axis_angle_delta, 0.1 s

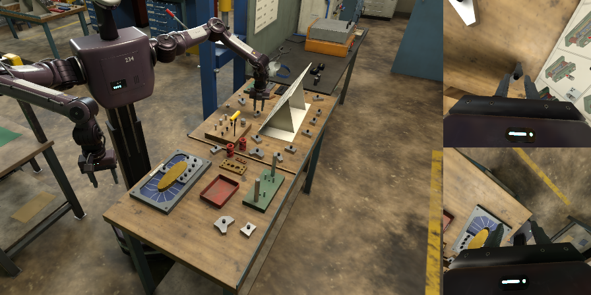R 477 -241 1082, 0 1 -100, -36 -93 -1, 59. L 223 686 913, 0 -1 -100, 71 71 -1, 31. Base. Camera 1315 -316 1826, -64 43 -63, 57 82 -2

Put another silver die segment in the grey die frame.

right position: 0.0 0.0 0.0; rotation: 0.96 0.27 -0.01 0.1
left position: -0.1 -0.1 -1.6; rotation: 0.88 -0.24 0.41 0.3
base: 0.0 0.0 0.0
